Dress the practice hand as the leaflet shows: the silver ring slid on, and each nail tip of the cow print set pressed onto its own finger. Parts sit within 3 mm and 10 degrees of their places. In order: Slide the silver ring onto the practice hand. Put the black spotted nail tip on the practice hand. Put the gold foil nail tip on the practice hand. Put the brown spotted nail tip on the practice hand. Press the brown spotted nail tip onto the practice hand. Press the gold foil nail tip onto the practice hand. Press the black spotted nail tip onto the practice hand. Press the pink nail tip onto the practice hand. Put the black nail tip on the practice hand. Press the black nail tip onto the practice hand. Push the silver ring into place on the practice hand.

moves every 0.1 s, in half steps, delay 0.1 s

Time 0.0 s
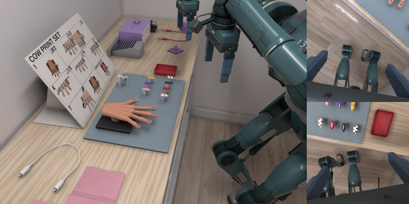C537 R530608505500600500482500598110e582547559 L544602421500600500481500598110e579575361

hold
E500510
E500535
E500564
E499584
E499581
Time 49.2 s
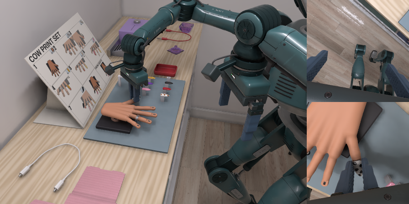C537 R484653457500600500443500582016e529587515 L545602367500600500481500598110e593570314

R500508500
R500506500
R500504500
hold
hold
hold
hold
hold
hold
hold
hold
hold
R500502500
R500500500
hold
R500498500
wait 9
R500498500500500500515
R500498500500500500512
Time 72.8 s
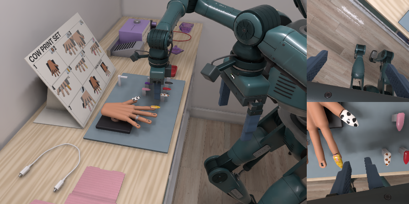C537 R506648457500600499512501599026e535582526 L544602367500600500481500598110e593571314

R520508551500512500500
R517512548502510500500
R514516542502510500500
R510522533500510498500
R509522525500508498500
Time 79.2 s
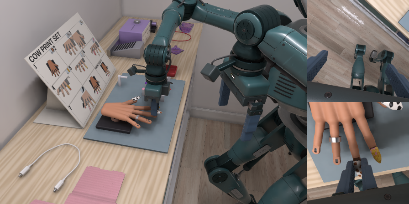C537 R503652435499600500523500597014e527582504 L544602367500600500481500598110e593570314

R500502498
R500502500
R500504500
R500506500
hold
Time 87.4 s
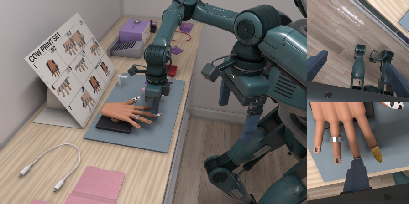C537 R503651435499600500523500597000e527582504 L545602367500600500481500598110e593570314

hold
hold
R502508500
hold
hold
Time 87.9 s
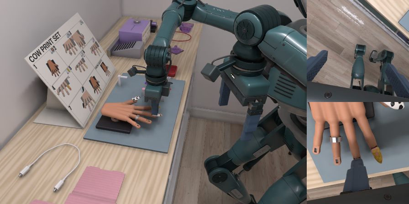C537 R503652435499600500523500597000e527583504 L545602367500600500481500598110e593570314

hold
hold
hold
R500502500
R500496500
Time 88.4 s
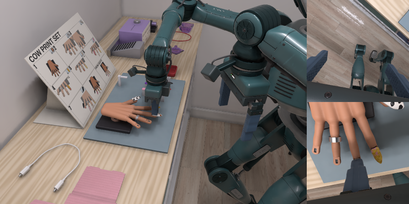C537 R503652435499600500523500597000e527583504 L545602367500600500481500598110e593570314

R500492500
R500490502
R500490508500496500500
R499492514500490500500
R498494521500486498500
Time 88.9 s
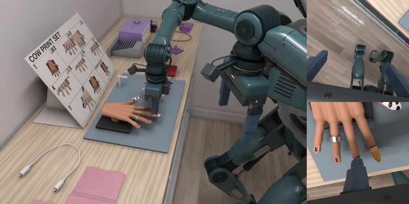C537 R503650436499600500521500598000e527582506 L544602367500600500481500598110e593570314

R497498525500482498500
R497500527500482500500
R497502527500482500500
R496504523500484500500
R497506517500488500500
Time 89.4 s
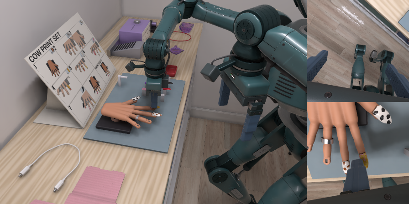C537 R502650443500600500505500600000e529583512 L545602367500600500481500598110e593570314

R500506510500494500500
hold
R500500500
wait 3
R498502498
R498504498
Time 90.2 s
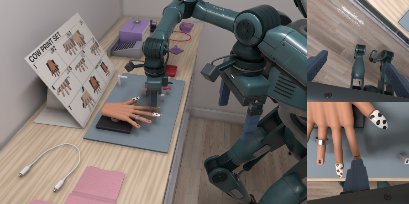C537 R502651445500600500501500600000e529583513 L544602367500600500481500598110e593570314

R498506500
hold
R500504502
R500504500
R500504500
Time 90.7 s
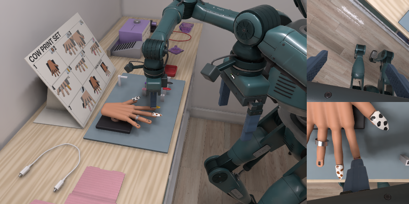C537 R501652445500600499501501600000e529584513 L544602367500600500481500598110e593570314

R500506500
hold
R500508500
R500510500
R500510500
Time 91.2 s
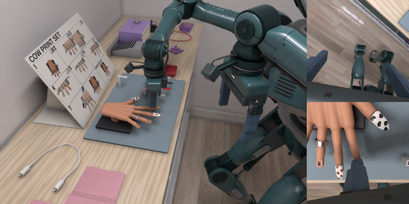C537 R501652444500600499501501600000e529584513 L545602367500600500481500598110e593570314

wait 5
R500506500
R500504500
R500500500
R500496500
R500492500
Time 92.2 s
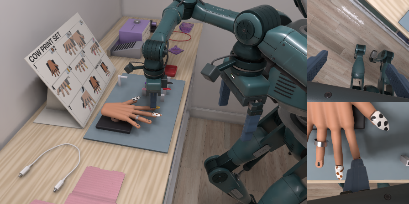C537 R501652445500600500501500600000e529584513 L544602367500600500481500598110e593570314

R500490500500498500500
R494488503500492500500
R487486508500484500500
R480486514500476500500
R473490519500472500500
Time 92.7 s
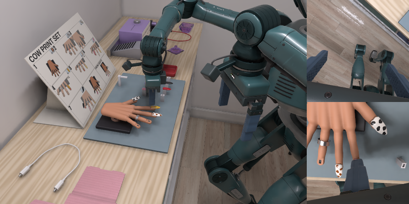C537 R499648446500600500490500599000e529584514 L544602367500600500481500598110e593570314

R470494522500470500500
R468498524500468500500
R466500527500468500500
R464502525500468500500e501502504
R466504523500468500500
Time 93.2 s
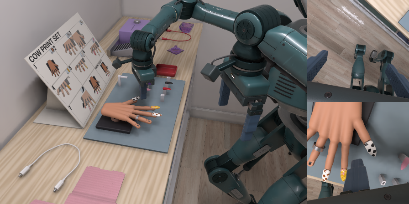C537 R490648453501600499461501592000e529585516 L544602367500600500481500598110e593570314

R471506520500470500500
R479512516500476500500
R484514511500480502500
R491510506
R498504502500496500500
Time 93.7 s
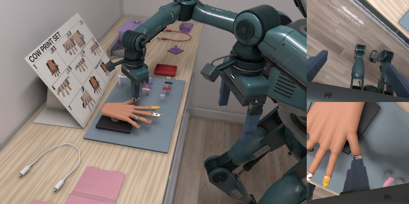C537 R484650457500600499444501583000e529587516 L544602367500600500481500598110e593570314

R500500500
hold
hold
R500502500
R500504500
R500504500
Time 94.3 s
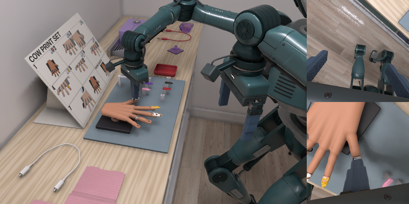C537 R484651457500600499443501582000e529588516 L544602367500600500481500598110e593570314

R500504500
R502504500
R502504500
R500504500
R500506500
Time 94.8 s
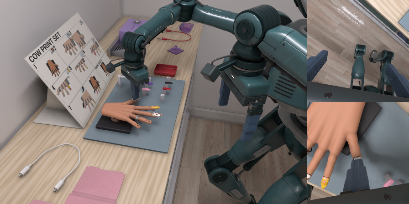C537 R485651457500600499443501582000e529588516 L545602367500600500481500598110e593570314

R500508500
R500510500
R500510502
R500510502
R500508502
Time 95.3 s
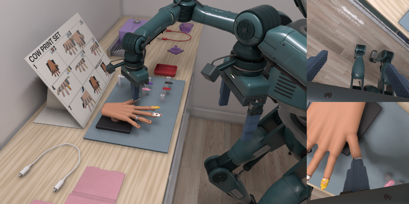C537 R485652457500600499443501582000e529588516 L545602367500600500481500598110e593570314

hold
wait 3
R500504502
R500500502
R500496502
R500492500
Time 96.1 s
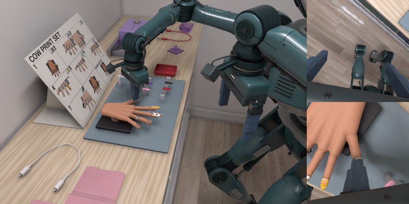C537 R485652457500600499443501582000e529588516 L544602367500600500481500598110e593570314

R500488500
R500490500
hold
hold
hold
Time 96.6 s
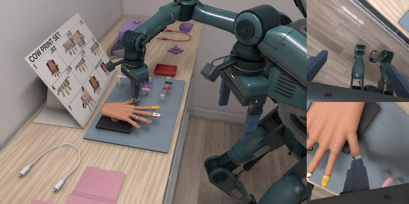C537 R485650457500600499443501582000e529587517 L544602367500600500481500598110e593570314

R500494502500508500527
R501488508500514500500
R505486515500518500500
R508488521500522500500
R509492525500526500500
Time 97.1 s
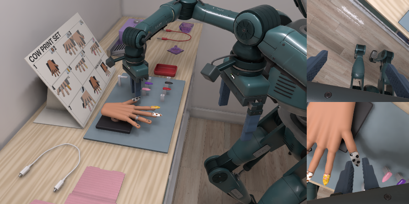C537 R486647460500600499454501589026e530586519 L544602367500600500481500598110e593570314

R509496529500526500500
R510500531500528500500
R511502535500530500500
R513502534500530500500e515492528
R513504534500530500500
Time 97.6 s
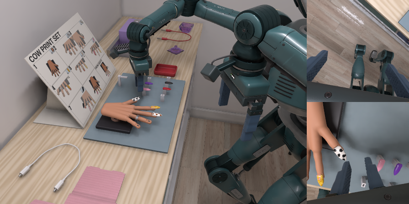C537 R489647468500600499480501598027e534585527 L544602367500600500481500598110e593570314

R512506532500530498500
R510510533500530498500
R508510531500528500500
R509510529500526500500
R507512525502526500500
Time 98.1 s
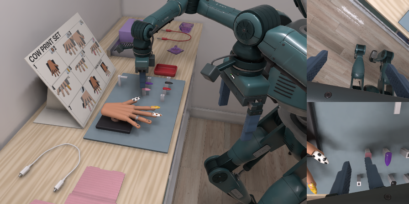C537 R492650476500600499507501600027e538586534 L544602367500600500481500598110e593570314

R506516523502524500500
R505516517500520500500
R504514511500516500500
R501508506
R500504502500502500500
